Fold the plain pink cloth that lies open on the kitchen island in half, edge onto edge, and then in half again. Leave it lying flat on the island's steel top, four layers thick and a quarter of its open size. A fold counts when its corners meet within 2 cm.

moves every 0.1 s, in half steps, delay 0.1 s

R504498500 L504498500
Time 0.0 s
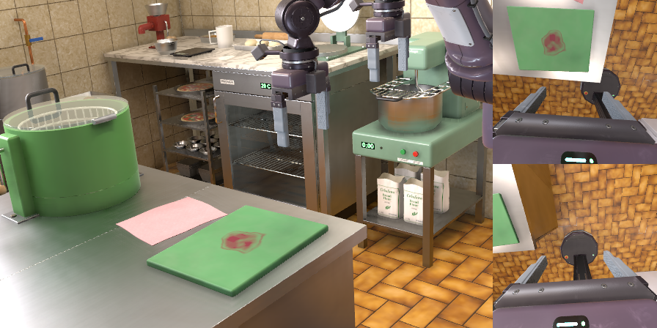C520 R572581594500600500568500574110e653493608 L519592527500600500568500574110e561512464

L502498500
L498498498502498502500
L490496497506496501500
L481494494510494501500
R502500500 L471492493514492503500
L465494490519490504500
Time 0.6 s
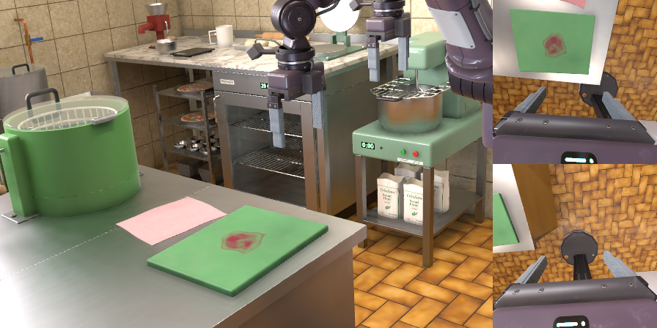C520 R572581594500600500568500574110e653493608 L515591526499600506565496576110e561516461

L458496486521490504500e492544465
L452500483523488504500e488552465
L448506483524486501500e488556465
L444512484524488501500e485564467
L442522486524488501500e479570474
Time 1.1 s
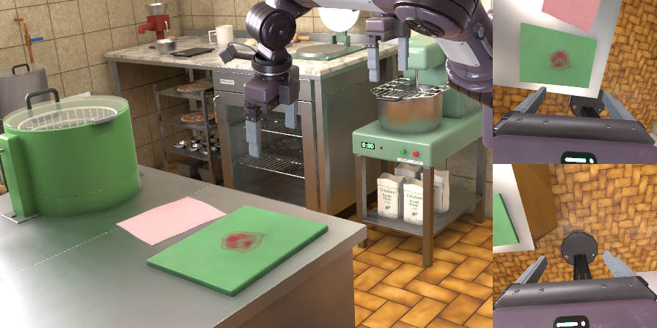C520 R572581594500600500568500574110e653493608 L501592522495596527556480580110e559530450

L443532490524488501500e478576478
L443540498522492502500e470580487
L447548508520494500500e464582498
L450556519518496498500e457576513
L453558533514500499500e452572523
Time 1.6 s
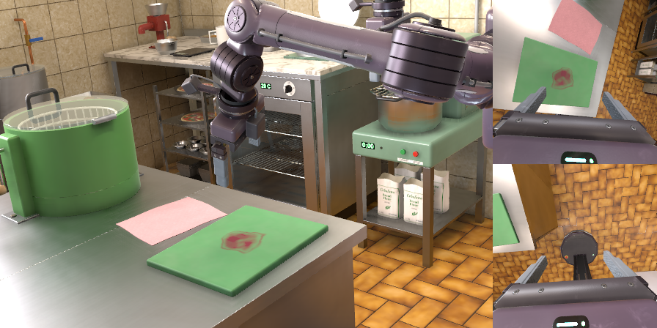C520 R572581594500600500568500574110e653493608 L485603521493588547550462578110e550552448

L456560545508502501500e447566534
L459556555504506504500
L464550562500510504500e447548552
L467544568497510506500e446536560
Re492500499 L467534570495512509500e451520566
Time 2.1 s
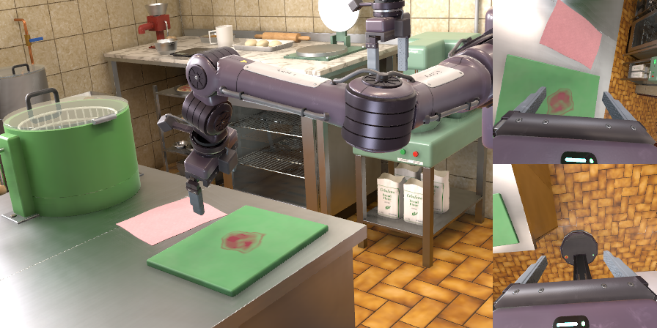C520 R572581594500600500568500574110e653493608 L473619535495585552554459573110e537566461

L469524566491514511500e453508567
L466510562487514513500e457500573
L468500556486512516500e463488568
L469492550484512518500e473480565
L468484540484512520500e476478559
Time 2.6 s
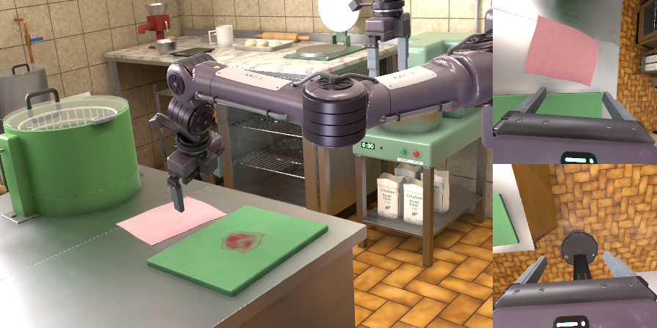C520 R572581594500600500568500574110e653493608 L463624552492590543567473569110e526564479

L469478533486510518500e482472554
L470474525486508518500e485474550
L472472519488506517500e489472545
L477474514489504513500
L485476510491502511500
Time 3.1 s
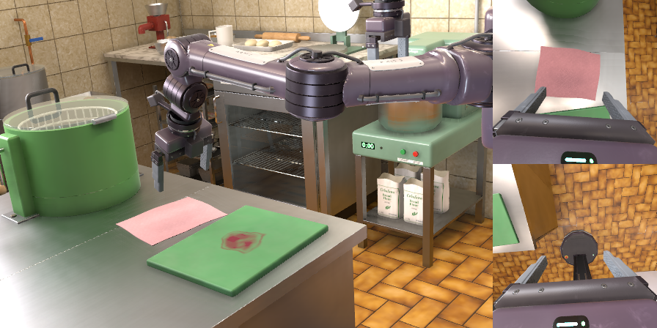C520 R572581594500600500568500574110e653493608 L453618560480593532576494565110e523557490

L491482507493502509500
L496490502
hold
hold
hold
hold
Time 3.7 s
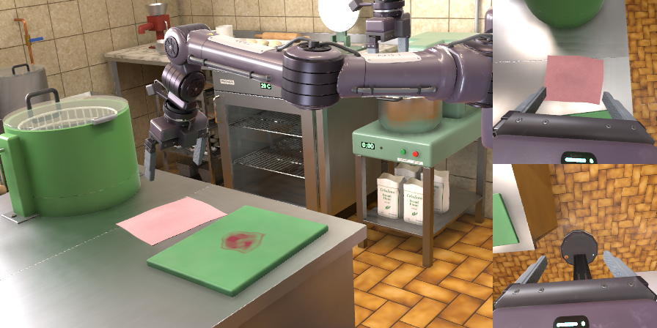C520 R572581594500600500568500574110e653493608 L451615561476593529577500564110e522556492

hold
L506496499
hold
L506496499
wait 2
L497520506496500498460
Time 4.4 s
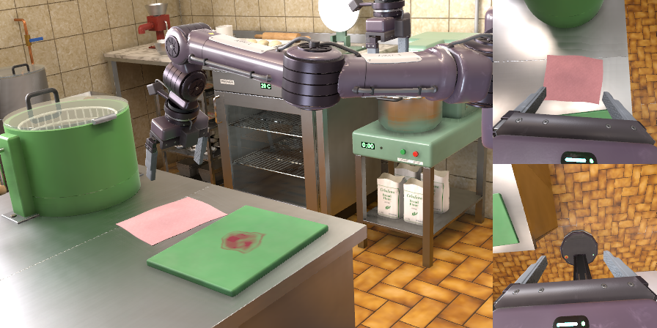C520 R572581594500600500568500574110e653493608 L452615561476593529577500564110e522556492

L489546513493500495460
L486564518491500491460
L482572520489500491500
L484572518487500491500
L487566513489500493460e511524622
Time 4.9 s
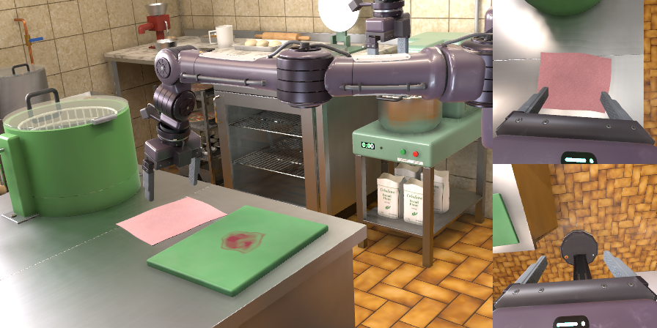C520 R572581595500600500568500574110e653493608 L446632566484597520577499564087e521560513

R506498499 L493554511491498495500e520522617
L497540506e524532598
L498522504498500500500e518528560
L506518497e508516521
L506512495e500506500
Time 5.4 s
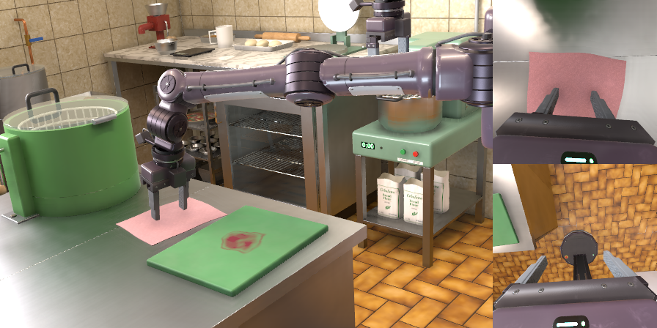C520 R572581595500600500568500574110e653493608 L444643568487598516577500564062e525566532

L506510495e498504496
L508506497e500504498
Le502504502
hold
hold
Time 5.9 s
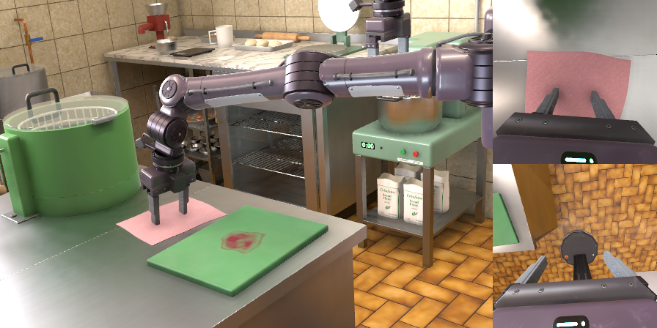C520 R572581594500600500568500574110e653493608 L444645568487598516577500564062e524566531

hold
hold
L508500497
L508504497
hold
hold
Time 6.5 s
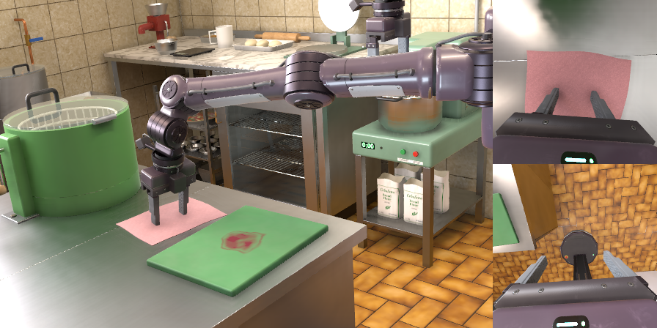C520 R572581594500600500568500574110e653493608 L444645568487598516576500564062e524566531

hold
L508506499
L510510499
hold
hold
L508510497
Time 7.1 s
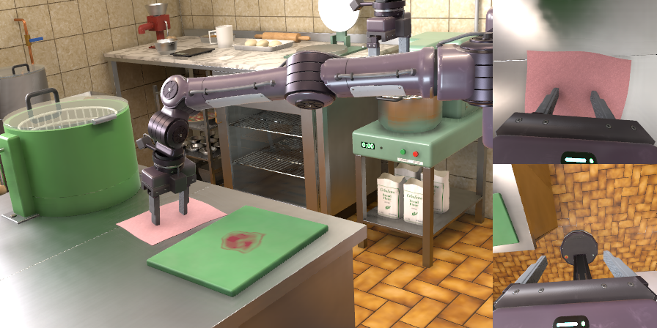C520 R573581594500600500568500574110e653493608 L444645568486598516576500565062e524566531

hold
hold
L508508499500500500490
L508506499500500500490
L508504497500500500490
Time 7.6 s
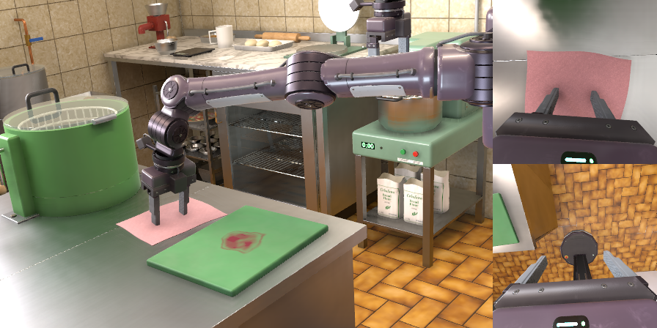C520 R572581594500600500568500574110e653493608 L444645568486598516576500565062e524566531

hold
hold
L508506497500500500493
hold
hold
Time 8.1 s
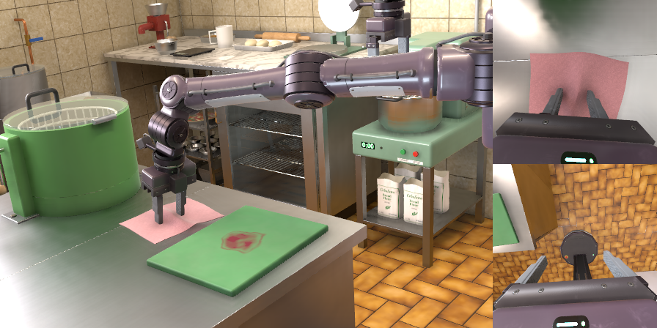C520 R572581594500600500568500574110e653493608 L444645568486598516576500565045e524566530

hold
L508506497500500498490
L508506497500500498490
hold
hold
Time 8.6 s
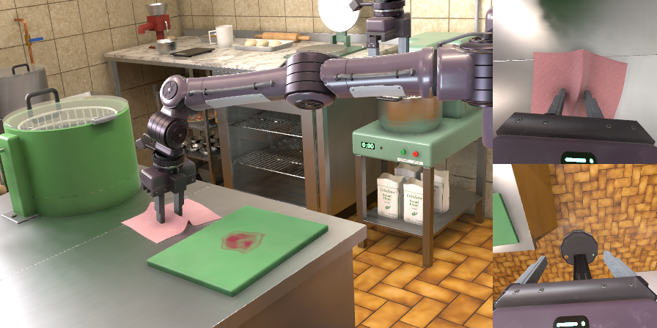C520 R572581594500600500568500574110e653493608 L444645568487598516576500565035e524566531

L508506499500500500494
hold
hold
hold
L510504499500500500490
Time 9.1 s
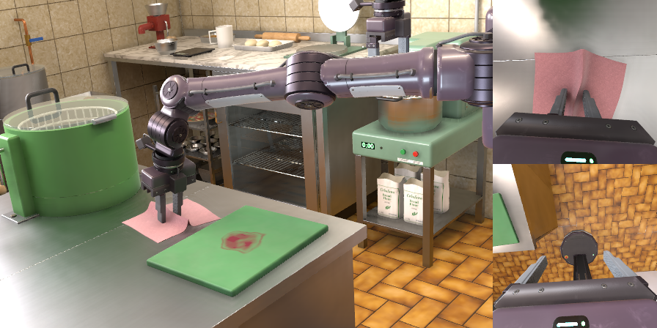C520 R572581594500600500568500574110e653493608 L444645568487598516576500565030e524566531

L510502499
L508498497500500500490
L508496497500500500490
L508492497500500500495
L508492497500500500495
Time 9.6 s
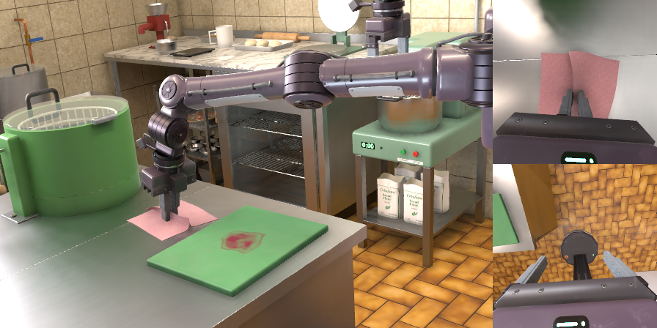C520 R572581594500600500568500574110e653493608 L444645568487598516576500565002e524565530

L508492499
L508480499
L508464497
L508450497
L508442497
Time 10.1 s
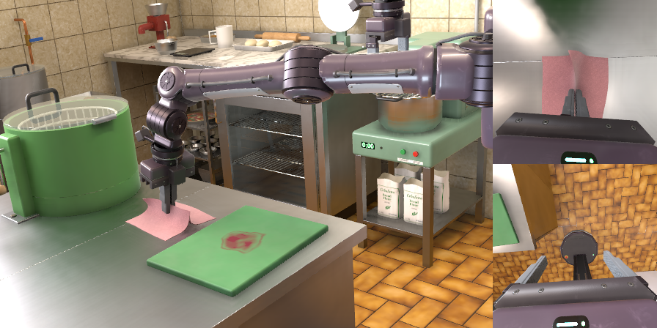C520 R572581594500600500568500574110e653493608 L444638568487598516576500565002e524562530

L510438499e502468500
L510440499e504466498
L510448497e505478510
L508460497
L508478497
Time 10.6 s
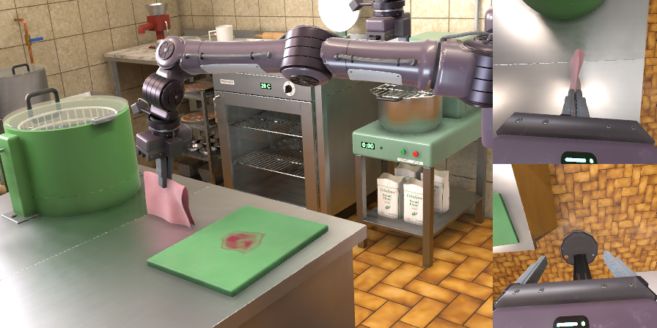C520 R572581594500600500568500574110e653493608 L444624568487598516576500565002e525554530

L508492499
hold
hold
hold
hold
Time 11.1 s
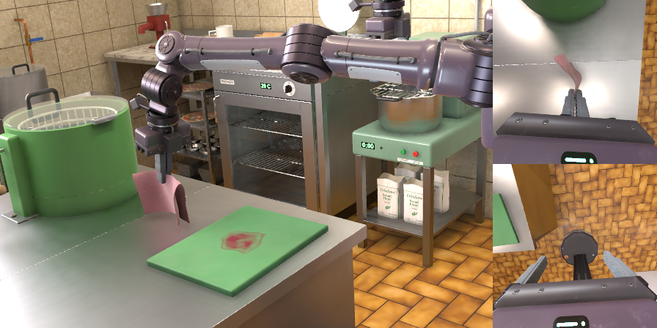C520 R572581594500600500568500574110e653493608 L444623568487598516576500565002e525554530

hold
hold
hold
hold
hold
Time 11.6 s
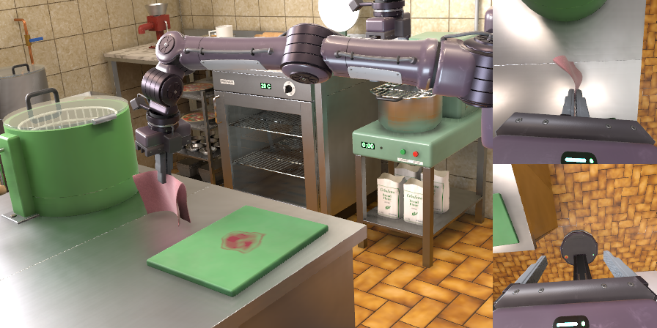C520 R572581594500600500568500574110e653493608 L444623568487598516576500565002e525554530

hold
hold
hold
hold
hold
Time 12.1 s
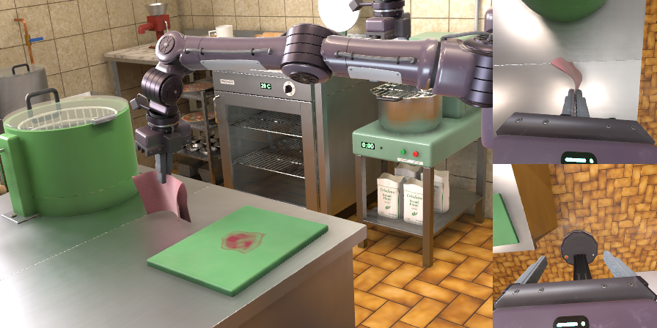C520 R572581594500600500568500574110e653493608 L444623568487598516576500565002e525554530

hold
hold
hold
hold
hold
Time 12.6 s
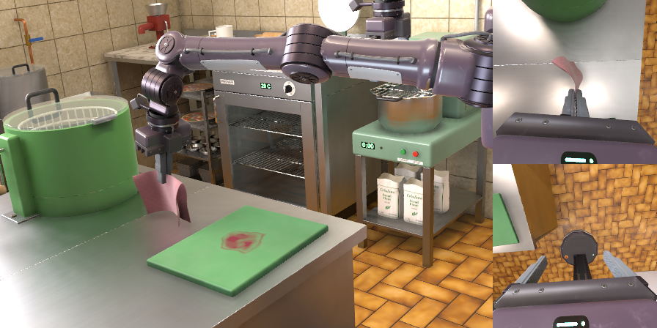C520 R572581594500600500568500574110e653493608 L444623568487598516576500565002e525554530

hold
hold
hold
hold
hold
L509498505500512502500
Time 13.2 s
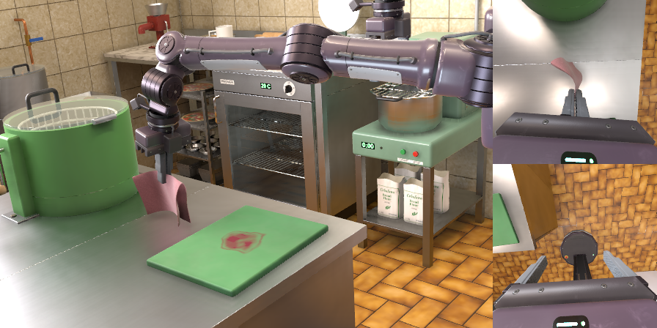C520 R572581594500600500568500574110e653493608 L444623568487598516576500565002e525554530

L511498513498524504500
L514498519496534504500
L512498523497542506500
L513498527497548506500
L513498529499552506500
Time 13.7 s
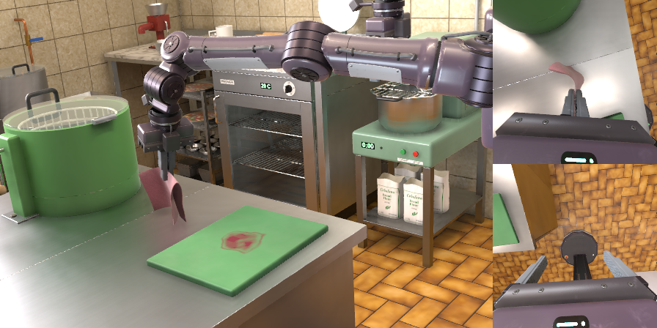C520 R572581594500600500568500574110e653493608 L445623574488598517594505535002e526553533

L513498531499554508500
L515498531499556510500
L515498531501560510500
L515498529501558510500
L513498529503556510500
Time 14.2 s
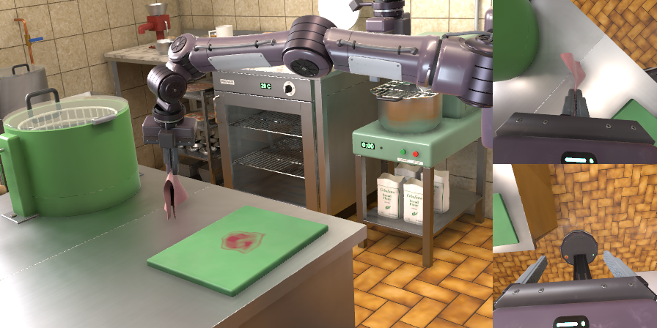C520 R572581594500600500568500574110e653493608 L448623582491597523597513481002e526551534

L513498527505554510500
L511498525505550510500e503510510
L510498521505544512500e501510506
L512500517507536511500e498512498
L509500511507528509500e495510494
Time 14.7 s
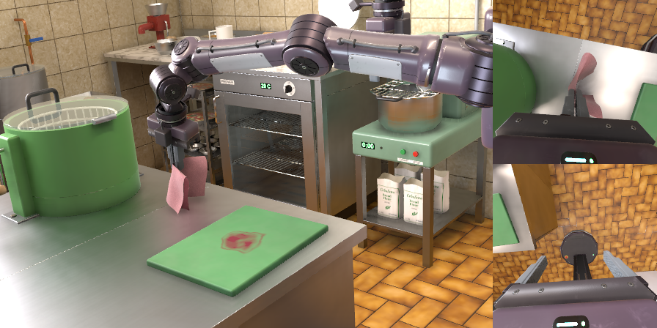C520 R572581595500600500568500574110e653493608 L449623589494595531578524442002e526551533

L509504505507518507500e490504483
L510506497509510509500e488502461
L526516479509504509500e477504414
L541526466509500509500e477512382
L546526459509500511500e487518379
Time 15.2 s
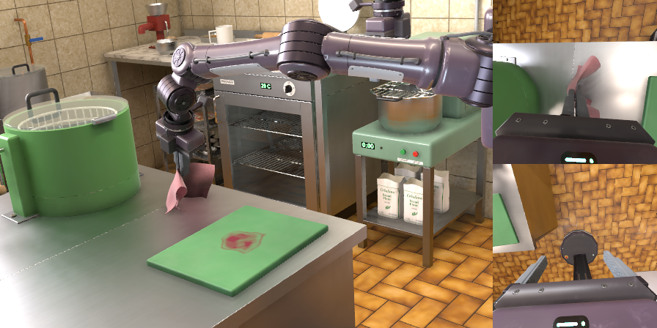C520 R572581595500600500568500574110e653493608 L454628586489592538570535437002e522551513

L548530459507500509500
L549532465505502506500
L547534467502502502500
L541534468502500500500
L539534468
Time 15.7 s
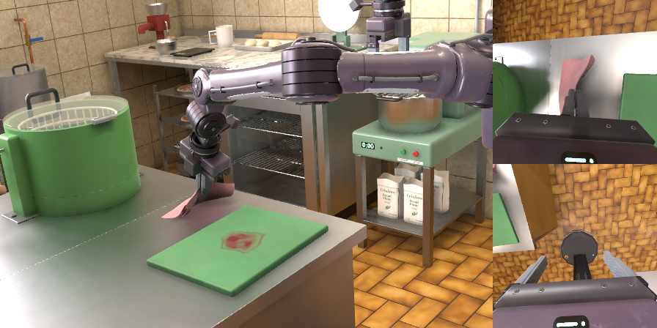C520 R572581595500600500568500574110e653493608 L465637576485589542567541438002e523556490

L535530470
L530522475500500500526
L519510486
L508498497
hold
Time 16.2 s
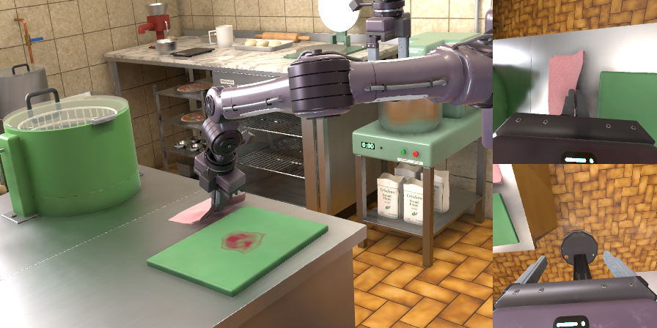C520 R572581594500600500568500574110e653493608 L471642571485589542568541439002e524558483

L502494500
L509480493
L519462486500500500540
L519460486500498500540
L513468491498496500540
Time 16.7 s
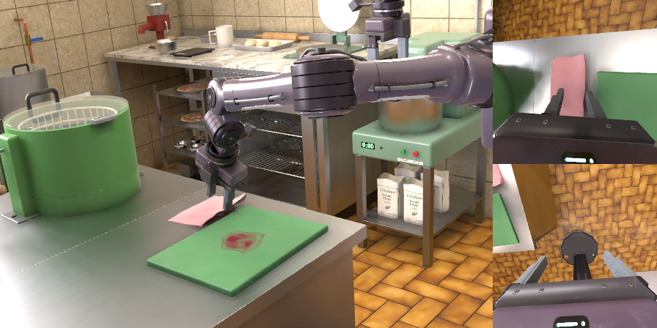C520 R572581594500600500568500574110e653493608 L473636569484589542568541439057e526557479

L504476500494482499540
L498484504491464495539
L495488509487448491500e485480550
L491490509485434488500e481478570
L489490509484422484500e481480588
